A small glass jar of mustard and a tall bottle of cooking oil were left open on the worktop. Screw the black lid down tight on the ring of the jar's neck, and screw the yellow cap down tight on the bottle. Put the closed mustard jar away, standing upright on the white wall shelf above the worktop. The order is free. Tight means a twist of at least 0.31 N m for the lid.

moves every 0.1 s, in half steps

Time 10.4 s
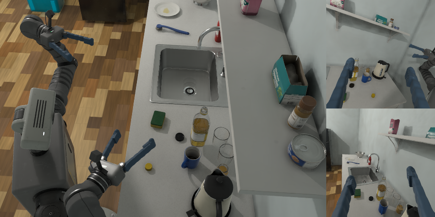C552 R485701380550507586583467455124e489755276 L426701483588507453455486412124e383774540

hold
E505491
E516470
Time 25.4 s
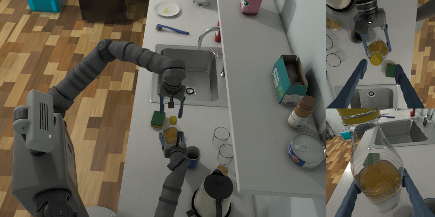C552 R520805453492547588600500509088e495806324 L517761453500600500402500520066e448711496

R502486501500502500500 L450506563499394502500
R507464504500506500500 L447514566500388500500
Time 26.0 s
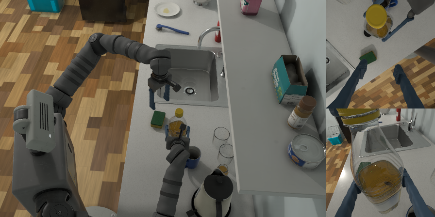C552 R527795456505548588600500495088e498801328 L505764468501600500423500436066e436717513

R605454541502552499500e512476561 L446516568499386502500
R620484541502546499500 L446514568500388500500
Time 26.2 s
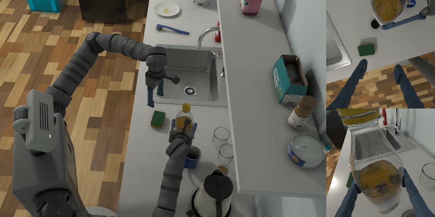C552 R538791460521547586597500476088e500798333 L499766476500600500455500410066e431719518

R624518538500538500500 L452514562500396500500
R624546531500530500500 L459512553500410500500
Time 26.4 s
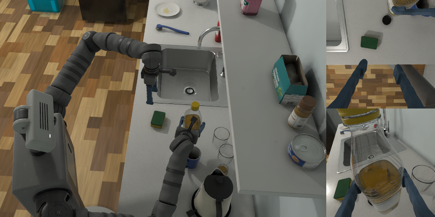C552 R549793464530547583594500466088e500797338 L495767481501600500485500401066e426722523

R601556523500522500500 L469508537499434502500
R572554515501514498500 L482504522
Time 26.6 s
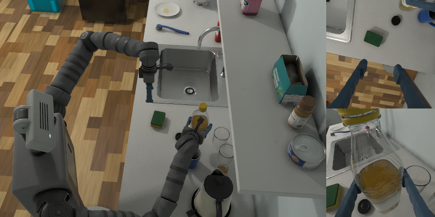C552 R557798466534547581592501461088e499798343 L492768484501600499504499400066e423724525

R544548508501508498500 L492502508501486502500
R522542504
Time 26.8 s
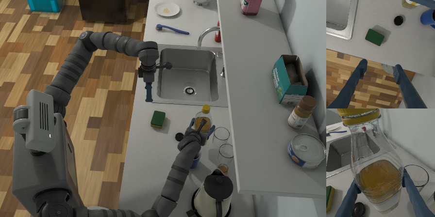C552 R560801466536547581591500459088e499799345 L492768485500600499507499400066e422724526

R510536501500502500536
L500498500500500500500
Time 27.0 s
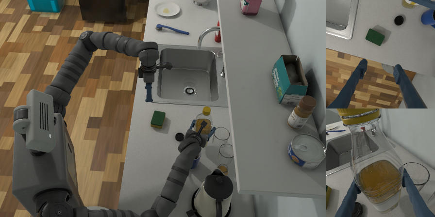C552 R562805467537546581591500458088e498801345 L492768485500600500507500400066e422724526

R500506500
hold
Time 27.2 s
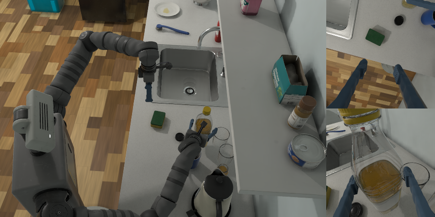C552 R561805467537546580591500458122e498801346 L492768485500600500507500400066e422724526

hold
hold
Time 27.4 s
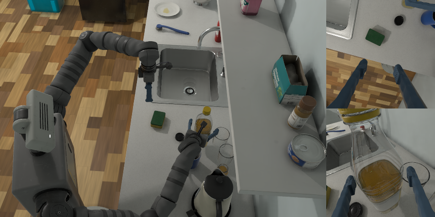C552 R561805467537547580591500458124e498801346 L492768485500600500507500400066e422724526

hold
hold
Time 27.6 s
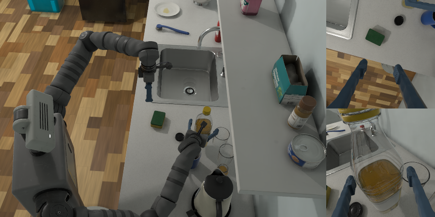C552 R561805467537547580591500458124e498801346 L492768485500600500507500400066e422724526

hold
R486486474 L519524493500494500512
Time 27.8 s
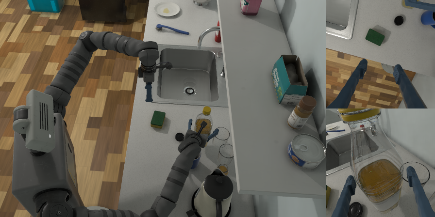C552 R561806467537547580591500458124e498801346 L492768485500600500507500400066e422724526

R476470444498500499462 L537548485500488500500
R474458410493502504500 L560576477500482500500
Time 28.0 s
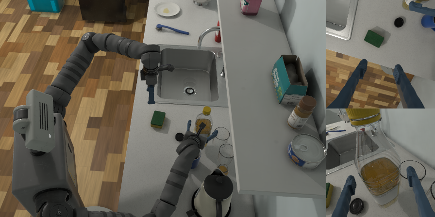C552 R559803461537547580591500458124e498801342 L495772483500600500511500401066e424725525

R483462394485502508500 L571588474500478500500
R505478398473502516500 L576596473500476500500
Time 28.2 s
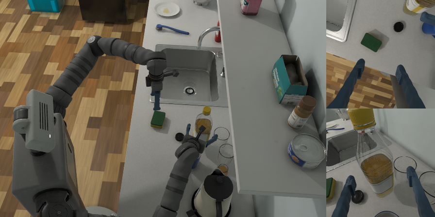C552 R558799452537551577590500457122e499799334 L502780481499600500517500402078e430729524

R527496406465502522500 L578600471501476498500
R543510416458504526500 L578600471501476498500
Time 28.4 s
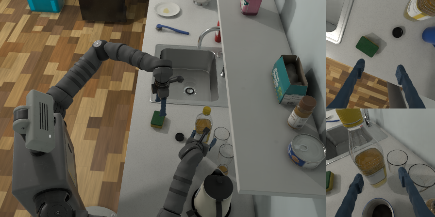C552 R560800445534561571590501456086e502793330 L508788479499600500524500403078e436733521

R549514420456506525500 L580600472501476498500
R551514418456506525500 L580600472501474498500
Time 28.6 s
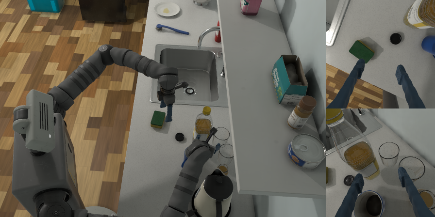C552 R565801438530572562589502454086e505785330 L515797476499600500531500405078e442737519

R551514418456508525500 L578600471499474498500
R549514418456508523500e516410540 L578600471499474498500
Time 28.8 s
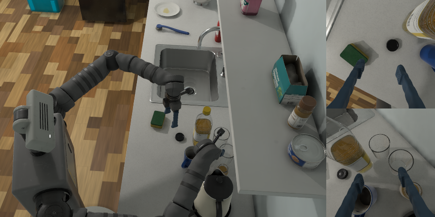C552 R568802433527579555588503453086e507777331 L520803475499600500537500407078e447742515

R549514420454508523500e511414551 L576596473499476498500
R549514420454508523500 L569584475501480498500
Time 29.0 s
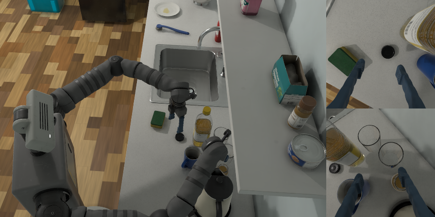C552 R573804424521589541587502450086e508770335 L528813472499600499545500411078e453747511

R548512422457508522500 L555568480501484498500
R542508430462508519500 L537542487
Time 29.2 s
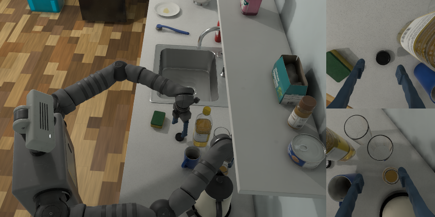C552 R577805418516594529585502448086e508763341 L532819470499600500549500413078e457751506

R535506441467506514500 L518520495501494498500
R522502464479504509500
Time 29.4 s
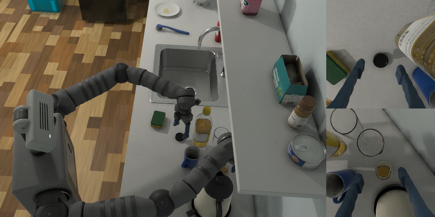C552 R579805414512597523585502447086e507757348 L534821470499600500550500413078e458753505

R511500482
L500500500501500498500
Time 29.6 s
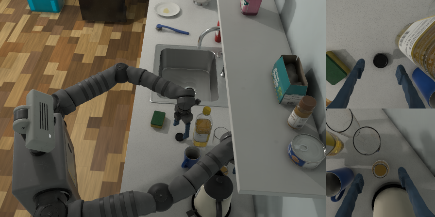C552 R581805412511598518584501446086e506755352 L534821470499600500550500414078e458753505

R501502498
hold
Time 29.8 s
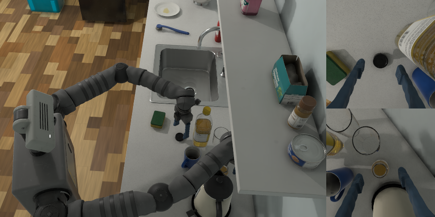C552 R581805412511598518584501446086e506755352 L534821470500600500550500414078e458753505

hold
R501528504 L499522498
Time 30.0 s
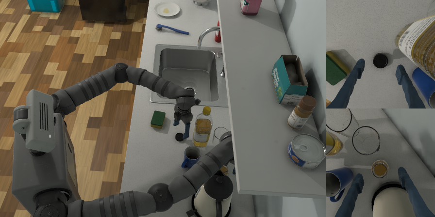C552 R581805412511598518584500446086e506755352 L534821470500600500550500414078e458753505

R502554509 L497546497
R501576513 L497560497
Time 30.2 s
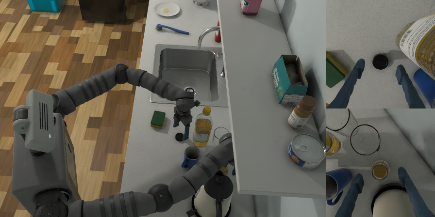C552 R581810412511598518584500446086e506757353 L533825469500600500550500414078e458754505

R503576513 L499558498
R503570511 L501548498
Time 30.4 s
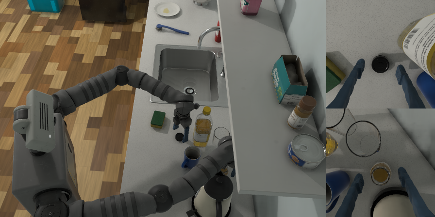C552 R581817413511598518584500446086e506760354 L533830469500600500550500414078e458757505

R506562510500500500460 L500542500500500500460
R504542507498500499460 L500528500500500500460
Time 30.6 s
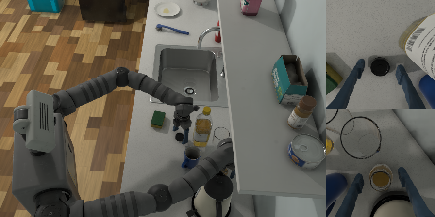C552 R582822414511598518584501446086e506763355 L533833469500600500550500414078e458760505

R501522502499500498460 L500514500500500500460
L500504500500500500460
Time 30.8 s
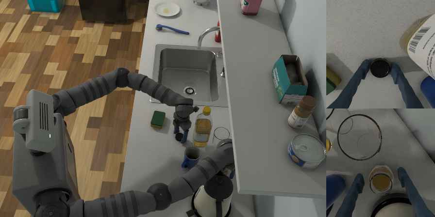C552 R581824415511598517584500446075e505764357 L533834469500600500550500414049e458761505

R501500498500500500460 L500500500500500500460
R502500501502500501460 L500500500500500500490
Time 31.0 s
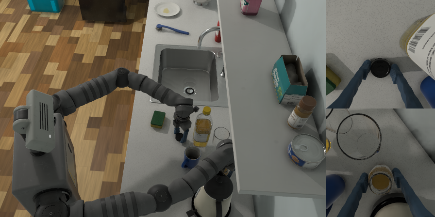C552 R582824414512598517584500446059e506764356 L533834469500600500550500414048e458761505

R499496502500500500490 L500496500500500500490
R498474501500496500490 L499474498500498500490
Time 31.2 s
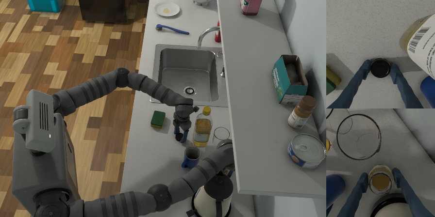C552 R582824414511598517584500446058e505764356 L533834469500600500550500414048e458761505

R494448498500490500490 L496448493500492500500
R481414495500468500500 L482430474501470498500
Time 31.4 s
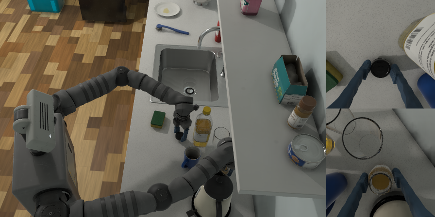C552 R581819415511598518586500449058e506762356 L533829468500600500552500415048e458759505

R460400487498450501500 L467428452500446500500
R432416482498444501500 L456436434500428500500
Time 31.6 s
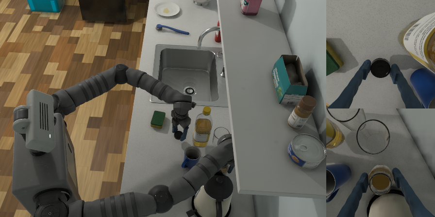C552 R578811414508598518593499463058e506758352 L530823464501600500566500425048e457756506

R409444477497450503500e514492400 L449444426499422502500
R387482472497464503500 L449448422499416502500
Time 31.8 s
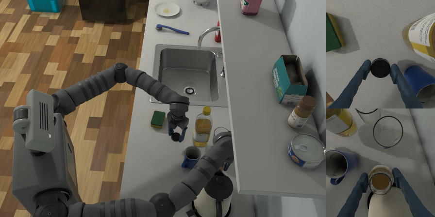C552 R570806412506598518597499476058e508757344 L526818458501600500582499442048e457754506

R373506470499476504500 L446448417499410502500
R366524468499486504500 L449452422499414502500
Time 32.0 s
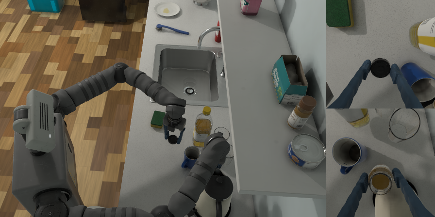C552 R560807409505598518598498482058e508759334 L521814451501600500594499466048e458753505

R361532469499490504500 L454458432499426502500
R361534469499492504500 L467470454499448502500
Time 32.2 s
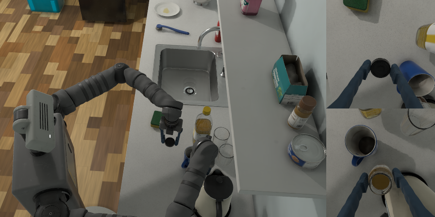C552 R548810407504598518599498485058e508763324 L518811445500600501599500486048e459753504

R361536471499492504500e485546424
R365534470499492504500 L494494492499488502500
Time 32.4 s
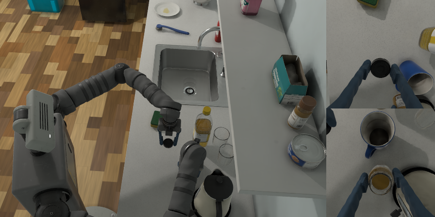C552 R537813404504598518599499487058e507766317 L516809443500600500600500494048e459752504

R369536471499492504500 L499500498
R390534477499492502500
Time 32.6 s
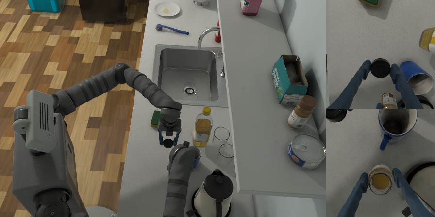C552 R526816402503598518599499490058e505770312 L516809443500600500600500495048e459752503

R416536481
R449536488
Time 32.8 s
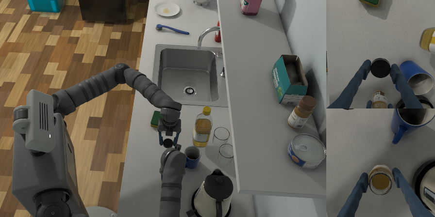C552 R519819400503598518600499491058e504772309 L516809443500600500600500495048e459752503

R472538495499498502528
R488532499
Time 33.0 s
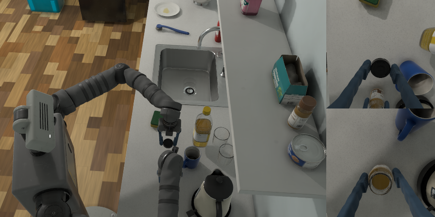C552 R518821400502598518600499491058e503774307 L516809443500600500600500495048e459752503

hold
R500508500
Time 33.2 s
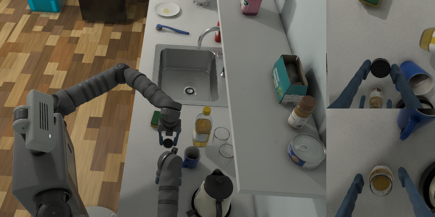C552 R517824400502598518600499492087e503776307 L516809443500600500600500495048e459752503

hold
R500502500506500500500
